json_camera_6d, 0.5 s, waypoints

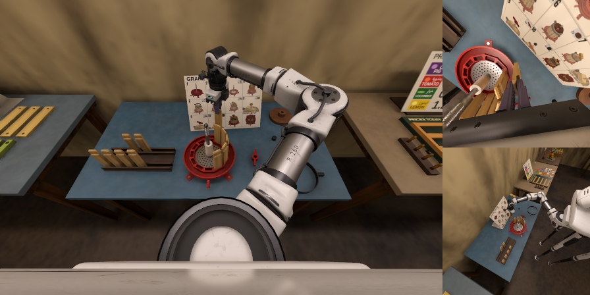R -15 -170 708, 0 58 81, 48 -71 51, 7. Base. Head 0 54. Camera 1463, 0 -58 -81
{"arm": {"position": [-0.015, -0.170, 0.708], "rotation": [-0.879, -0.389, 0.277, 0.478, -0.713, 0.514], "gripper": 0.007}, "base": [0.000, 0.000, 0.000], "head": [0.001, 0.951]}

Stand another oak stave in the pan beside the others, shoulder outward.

{"arm": {"position": [-0.056, -0.130, 0.679], "rotation": [-1.000, -0.007, 0.004, 0.008, -0.813, 0.582], "gripper": 0.000}, "base": [0.000, 0.000, 0.000], "head": [0.002, 0.950]}
